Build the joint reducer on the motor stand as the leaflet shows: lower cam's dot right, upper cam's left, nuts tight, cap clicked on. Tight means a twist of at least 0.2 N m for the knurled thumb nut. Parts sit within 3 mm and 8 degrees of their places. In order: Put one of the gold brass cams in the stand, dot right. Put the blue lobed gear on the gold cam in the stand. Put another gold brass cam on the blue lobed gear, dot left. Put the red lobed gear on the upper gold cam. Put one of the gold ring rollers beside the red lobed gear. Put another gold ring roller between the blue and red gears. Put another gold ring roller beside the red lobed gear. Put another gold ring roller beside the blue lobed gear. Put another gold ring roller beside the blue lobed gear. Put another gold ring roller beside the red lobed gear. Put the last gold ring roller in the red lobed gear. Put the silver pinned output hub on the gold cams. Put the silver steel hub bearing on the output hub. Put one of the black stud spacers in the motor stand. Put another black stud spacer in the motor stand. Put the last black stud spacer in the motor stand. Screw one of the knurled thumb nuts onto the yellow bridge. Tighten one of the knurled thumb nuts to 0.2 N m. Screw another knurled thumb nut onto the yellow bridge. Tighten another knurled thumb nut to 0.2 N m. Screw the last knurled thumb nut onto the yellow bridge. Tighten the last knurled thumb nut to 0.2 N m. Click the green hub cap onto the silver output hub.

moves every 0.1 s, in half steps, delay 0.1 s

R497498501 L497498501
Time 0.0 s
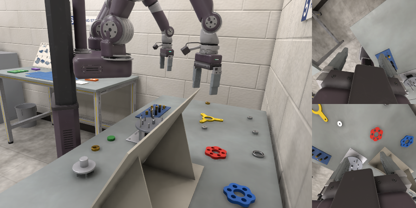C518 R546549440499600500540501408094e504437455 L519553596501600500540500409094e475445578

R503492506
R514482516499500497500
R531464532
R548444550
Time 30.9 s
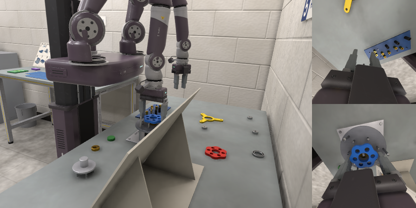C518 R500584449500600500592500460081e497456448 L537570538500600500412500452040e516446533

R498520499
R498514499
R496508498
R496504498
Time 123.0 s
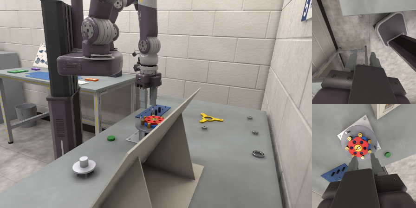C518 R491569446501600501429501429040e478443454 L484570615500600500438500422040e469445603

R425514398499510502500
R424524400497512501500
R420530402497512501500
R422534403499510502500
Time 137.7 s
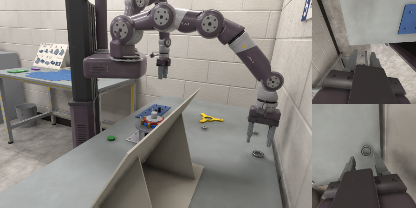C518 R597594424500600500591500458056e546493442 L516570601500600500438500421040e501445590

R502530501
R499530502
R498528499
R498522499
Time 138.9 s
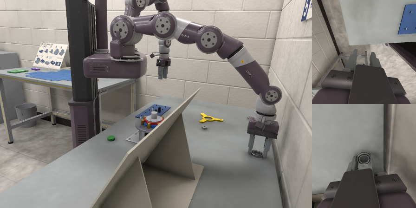C518 R598603424500600500591500459041e546502442 L516570601500600500438500421040e501445590

R497498501498500499490
R497498501500500500500
hold
hold
hold
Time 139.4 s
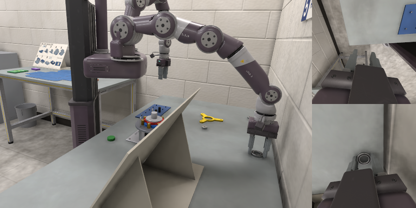C518 R598603424500600500591500459041e546502442 L516570601500600500438500421040e501445590

hold
R496486503
R491470509
R473456531
R452448554
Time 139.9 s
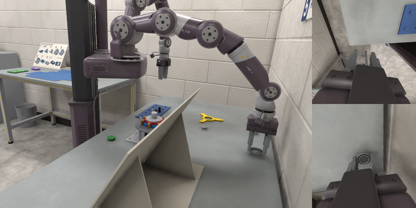C518 R595598427501600499591499459041e546493443 L516570601500600500438500421040e501445590

R437442573
R427442584
R423446588
R422448590
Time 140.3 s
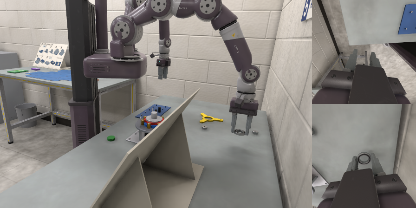C518 R581586444501600499591498459041e541471453 L516570601500600500438500421040e501445590

R422450590
R423452588
R427454584
R433458578
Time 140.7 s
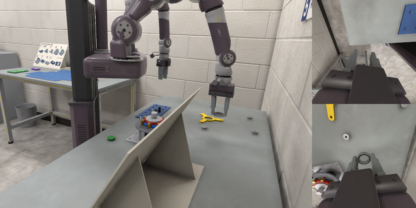C518 R567577461501600499591499459041e535459462 L516570601500600500438500421040e501445590

R445468564
R458476546
R474484529
R485490517502500501500
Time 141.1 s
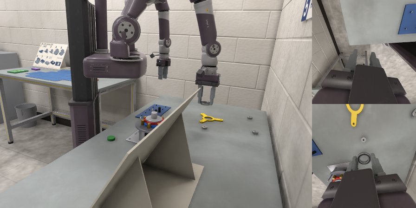C518 R556570474500600499591499459041e527450471 L516570601500600500438500421040e501445590

R492496507
R495498502
hold
hold
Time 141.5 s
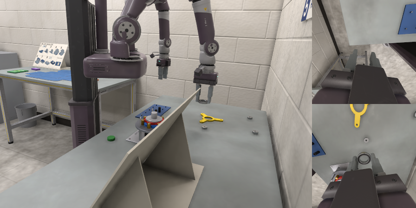C518 R555570475500600499591500459041e526448473 L516570601500600500438500421040e501445590

B500500499
B497499493
B492497482
B487495470
B482494458
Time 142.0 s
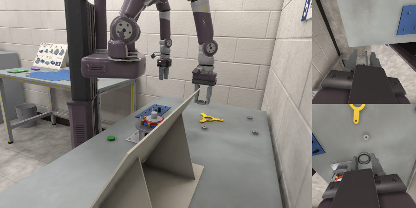C518 R550570469500600499589500454041e521448467 L517570596500600500434500425040e502445586

B477492448
B474491439
B471491432
B468490427
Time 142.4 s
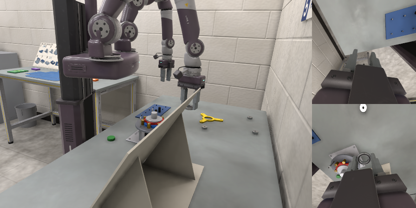C518 R530570447500600500579500439041e501448451 L520570578500600500422500438040e503445571

B467490425
B468490425
B469490427
B470490432
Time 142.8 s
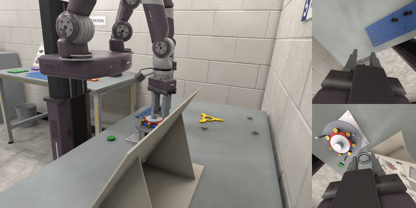C518 R499570426500600500563500423041e472448436 L519570556500600500410500457040e501445553

B473491439
B477493447
B482494457
B487495469
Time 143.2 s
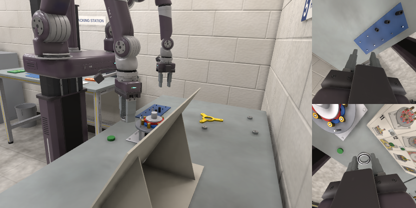C518 R473570415500600500550500413041e449449430 L515569540500600500404500473040e498445540

B492497482
hold
hold
R512496515500502500500 L493506487500494500500 B500500500
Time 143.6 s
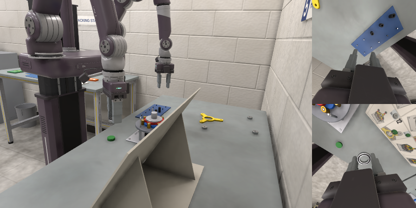C518 R469570414500600500547500412041e444448429 L514570537500600500403500476040e496445538

R525494533500504500500 L482512470500486500484
R543490556501508498500 L468518449500476500500
R562488577503512499500 L459524436500468500500
R575490591503514499500 L466522444498472499500
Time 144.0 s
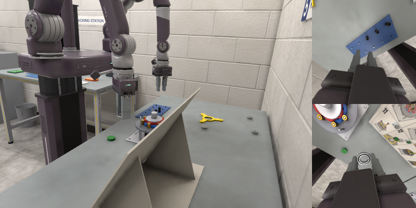C518 R478568425499600499541500409041e449448438 L508574527500600500408500460024e497448529

R579492595503514499500 L476516463498480499500
R576494593503514499500 L487506482500490500500
R568498587501512498500 Le472506501
R554502569502510496500 L500496500
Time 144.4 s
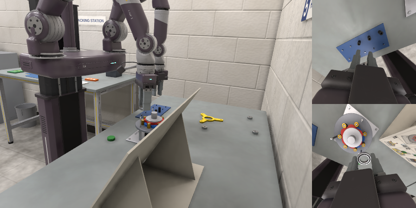C518 R495568444499600499532499405041e457452450 L505576522500600500412500452024e497450524

R538506549504508497500 Le473504509
R522510527 Le474504507
R511510513501502498500 Le474504507
R503506506 Le474504507
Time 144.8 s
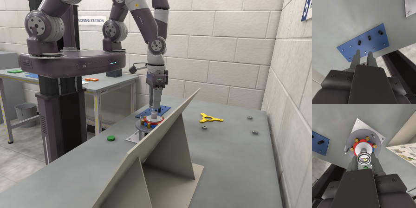C518 R501570452499600500528500404041e460456454 L506576522500600500412500452024e497450525

Le476504508
Le477504506
Le477504506
Le477504506
Le477504506
R496498498 Le475504505
R497498496 L496498498
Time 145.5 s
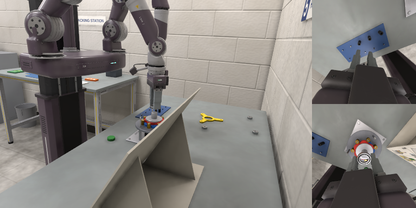C518 R502570452500600500528500404041e460456455 L506576522500600500412500452024e497450525

Le475504505
Le474504507
L498498499
Le474504507
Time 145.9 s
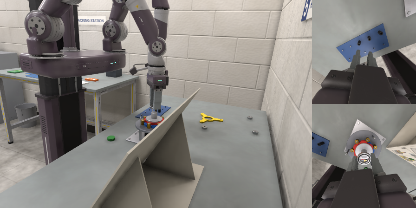C518 R502570452500600500528500404041e460456454 L505576522500600500412500452024e497450524

hold
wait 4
R496512500
R496526498
R496526498
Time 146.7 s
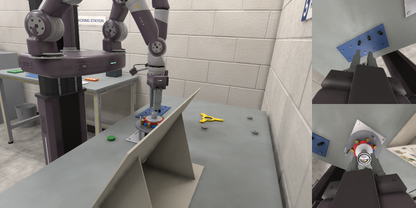C518 R501572452500600500528500404041e462458454 L505576522500600500412500452024e497450524

R496520498
R497518501
R497516501
R497516501
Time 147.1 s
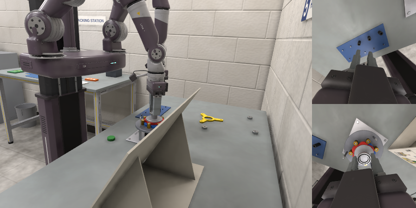C518 R501577451500600500528500404041e463461454 L505576522500600500412500452024e498450524

R496516498
R496512498
R498506499
R497502501
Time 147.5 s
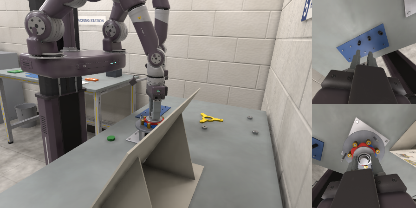C518 R501581451500600500528500404041e464463454 L506576522500600500412500452024e498450524

R497500501
hold
hold
R498498499500500500510
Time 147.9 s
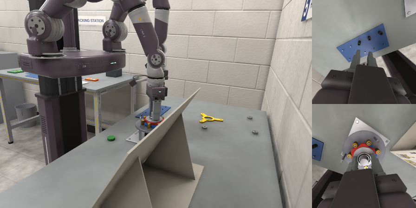C518 R501581451500600500528500404041e465464454 L505576522500600500412500452024e498450524

R498498499500500500509
hold
hold
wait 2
R496482500 L497506489500498500500
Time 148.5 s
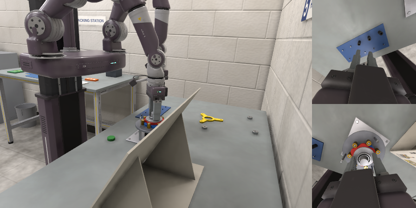C518 R501581451500600500528500404050e465464454 L505576522500600500412500452024e498450524

R491464495 L492514476500496500500e507514474
R472444481e490480497 L487526455500492500500e514526451
R448436462500502500500 L484536435500488500500e510538433
R423446444 L481542427500488500500e497544428
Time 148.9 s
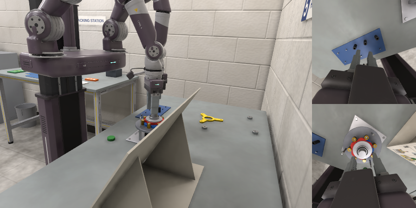C518 R496570447500600500528500404050e458454452 L503582512499600501416500446024e500455514

R409464433500504500500 L480540429499488497500e490542432
R404478430 L484530449498490499500e490532450
R402488429499502502500 L492518469e494520472
R402496429499502502500 L497508487498498499500e497508487
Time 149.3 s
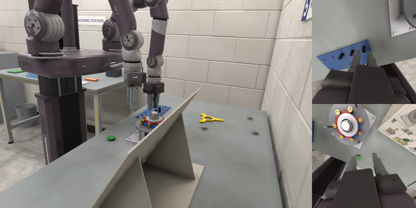C518 R476565432501600501526500403050e445445442 L500589500499600501419500441024e498463502

R402500429499504502500 L499500497e500502496
R400504428 Le500500500
R400508428498502504500
R400510428496504503500
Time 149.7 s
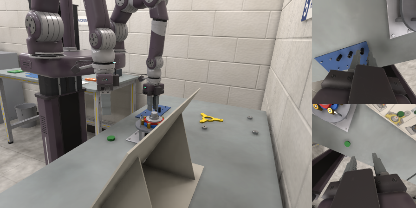C518 R457566419501600501524501403050e437442434 L500590500500600500420500441024e498463502

R402512429
R405514431
R411514436498502504500
R434510454
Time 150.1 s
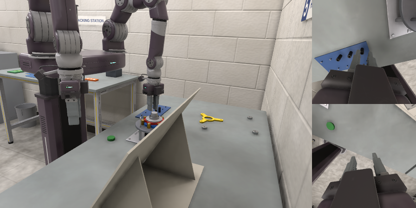C518 R435569402501600501522501402050e423444419 L500590500500600500420500441024e498463502

R457506471499502502500
R478502486
hold
hold
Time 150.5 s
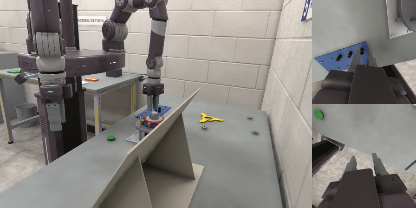C518 R429570398501600501521501402050e420445416 L500590500500600500420500441024e498463502

hold
hold
hold
L498498504
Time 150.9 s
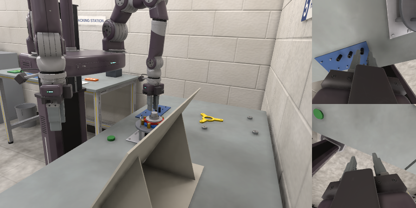C518 R429570398500600500521500402050e420445416 L500590500500600500420500441024e498463502

R500500504 L500498504
hold
hold
L499500502
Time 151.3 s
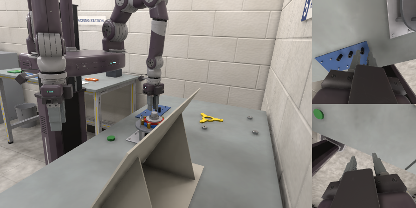C518 R429570399500600500521500402050e420445416 L500590500500600500420500441024e498463502

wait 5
L503510504
L505522507
L505528507
L503526504
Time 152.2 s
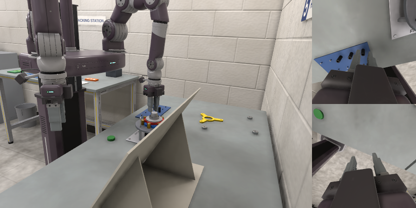C518 R429570399500600500521500402050e420445416 L501593501500600500420500441024e500467502

L499514502
L497504501
hold
L499498502500500500476
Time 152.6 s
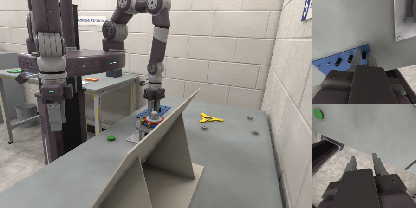C518 R429570399500600500521500402050e420445416 L501596501500600500420500441024e501469502

L499498502
hold
hold
hold
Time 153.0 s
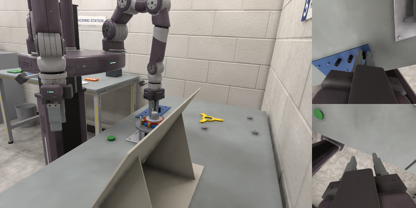C518 R429570399500600500521500402050e420445416 L501596501500600500420500441013e501469502

hold
L499484502
L501468498
L505458482
L510452463
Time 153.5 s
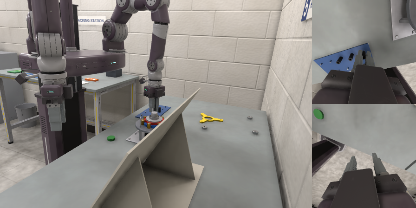C518 R429570399500600500521500402050e420445416 L502590499500600500420500441013e498463502

L518446435
L525442412
L530442398
L530444394
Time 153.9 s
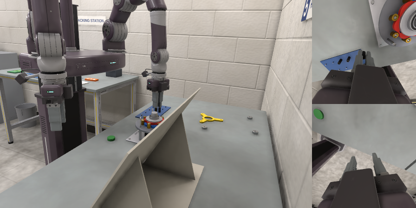C518 R429570399500600500521500402050e420445416 L507578481500600501420500441013e491455497

L531450392
L531456392
L531462397498502499500
L527470404
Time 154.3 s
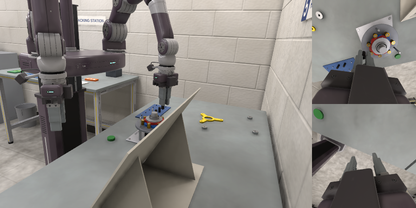C518 R429570399500600500521500402050e420445416 L513568457500600501419500441013e488455489

L522486423
L517500446
L511510470
L504514488
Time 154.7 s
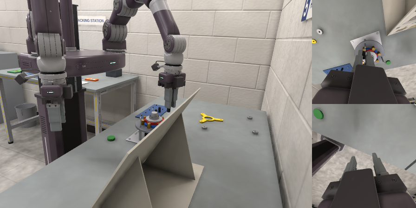C518 R429570399500600500521500402050e420445416 L517567444500600500419500441013e488461484

hold
hold
hold
L501500503
hold
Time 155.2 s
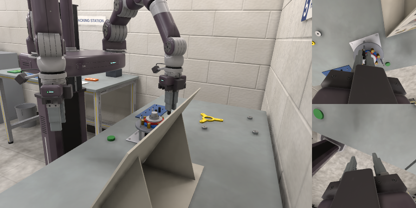C518 R429570399500600500521500402050e420445416 L517568443500600500419500441013e488462483

hold
hold
hold
L499502502
L500508500
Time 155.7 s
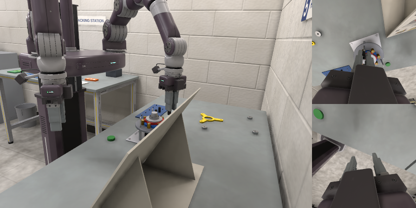C518 R429570399500600500521500402050e420445416 L517569443500600500419500441013e488462483

L500512500
L499518502
L499522502
L501524503
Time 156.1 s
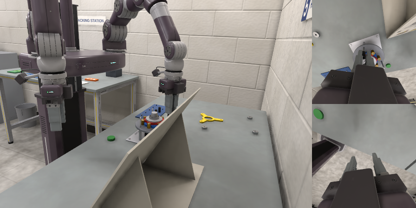C518 R429570399500600500521500402050e420445416 L517573443500600500419500441013e489465482

L501524503
L501524503
L501526503
L501526503
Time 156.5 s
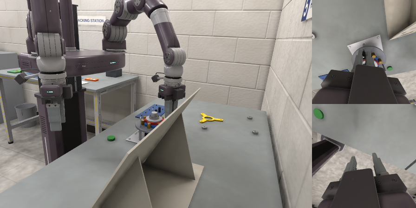C518 R429570399500600500521500402050e420445416 L517579443500600500419500441013e490470481

L501518503
L501510503
L501504503
hold
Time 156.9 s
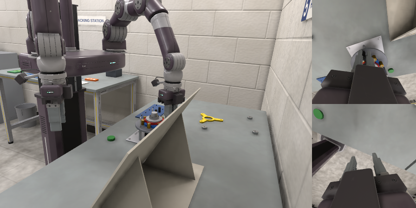C518 R429570399500600500521500402050e420445416 L517582443500600500419500441013e491472480

hold
L501500503500500500510
L501500503500500500506
hold
hold
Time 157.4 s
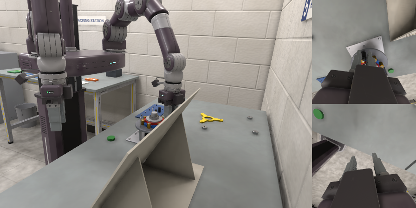C518 R429570399500600501521500402050e420445416 L517582443500600500419500441019e491472480

hold
hold
hold
L499480502
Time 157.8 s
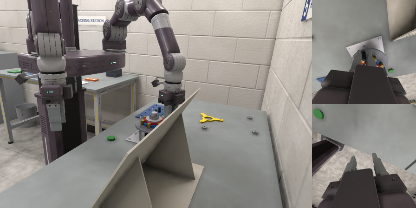C518 R429570399500600500521500402050e420445416 L517582443500600500419500441019e491472480

L499460506
L496438521
L492426541500498500505
L487442577500496500500
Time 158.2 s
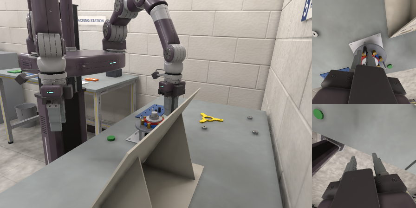C518 R429570399500600501521501402050e420445416 L516570447500600500419500441024e489461485

L481474605502494501500
L480504618502494501500
L480522618502494501500
L480536618502494501500
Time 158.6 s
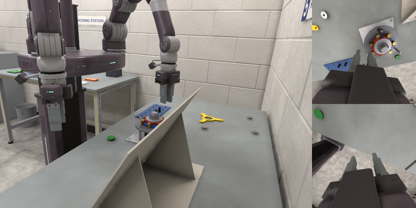C518 R429570399500600501521501402050e420445416 L513569471500600499422500437024e489452496

L479544615502494501500
L478548612502494501500
L479552611500494500500
L481554607500494500500
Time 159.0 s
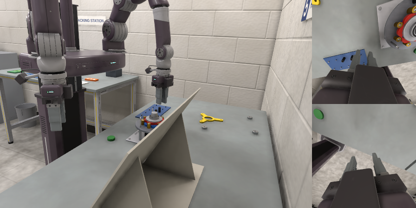C518 R429570399500600501521501402050e420445416 L509580495500600499425499434024e496455505

Re501500498 L481552598502494501500e527542552
L485540573500496500500
L488526545
L493512521
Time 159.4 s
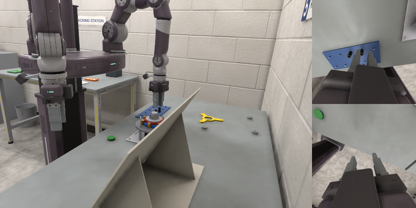C518 R429570399500600500521500402050e420445415 L507588510500600500427500432024e501461513

Le475508514
Le469502511
Le475502509
hold
